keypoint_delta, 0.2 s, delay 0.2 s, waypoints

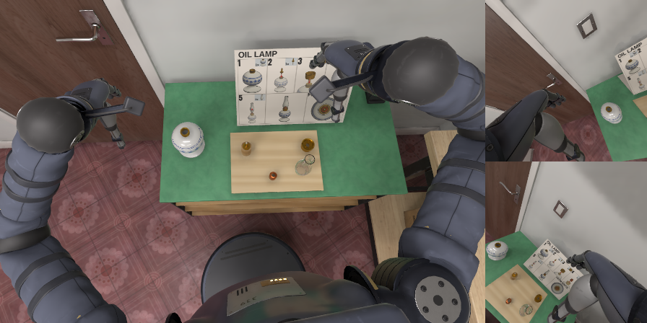R 157 469 286, 0 100 0, -24 0 97, 96, tips 15 -12 123, 21 106 124, 4 106 125, -13 107 122, -28 104 102. L -261 535 258, 0 100 0, 24 0 -97, 96, tips 15 12 123, 21 -106 124, 4 -106 125, -13 -107 122, -28 -104 102. Base. Camera 1753, 0 96 29, 100 0 0

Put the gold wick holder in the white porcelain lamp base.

R496500501500500500500501500 L496501500501500500501500500 B513501555
